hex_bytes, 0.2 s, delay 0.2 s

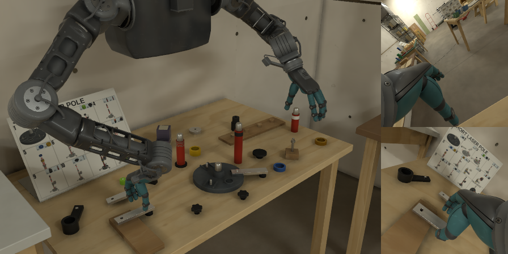R -178 745 1051, 0 100 0, -65 0 76, 52, tips 15 13 124, 21 80 125, 4 80 125, -12 80 121. L 345 524 1213, 0 100 0, -63 0 78, 96, tips 15 12 123, 21 -106 124, 4 -106 125, -13 -107 122. Base. Camera 805, -1 42 91, 100 2 0

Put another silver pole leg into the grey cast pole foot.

804805820800800800758800800800800800800800800800800800800800800800800800800000800800800800800800800800800800800800800800800
